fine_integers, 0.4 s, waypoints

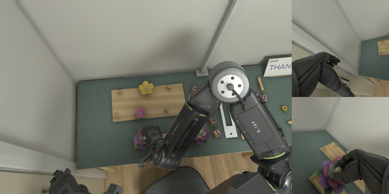R 391 35 124, 10 9 -99, 97 -24 8, 7, tips 13 29 104, 20 50 105, 5 47 105, -8 36 47, -18 35 43. L 328 269 388, 0 0 -100, -94 -34 0, 81, tips 13 10 103, 18 -89 104, 3 -90 105, -11 -90 102, -24 -88 86. Base. Camera 246 120 979, 32 -19 -93, -51 -86 0
39124,3491,12367,-24520,-19345,-2173,688,1280,2932,10427,2007,5018,10547,471,4742,10526,-835,3584,4719,-1834,3538,4283,32814,26877,38810,25736,-18010,-26,8060,1265,1036,10330,1774,-8905,10425,336,-8955,10525,-1055,-9011,10210,-2367,-8788,8574,0,0,0

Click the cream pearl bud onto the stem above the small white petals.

39173,3499,12310,-24515,-19343,-2157,1377,1254,2548,10449,2016,5407,10571,466,5156,10523,-846,3529,4680,-1777,3458,4258,32826,26879,38805,25735,-18010,-26,8060,1261,1035,10330,1774,-8905,10425,336,-8955,10525,-1056,-9011,10210,-2368,-8788,8574,1,10,5
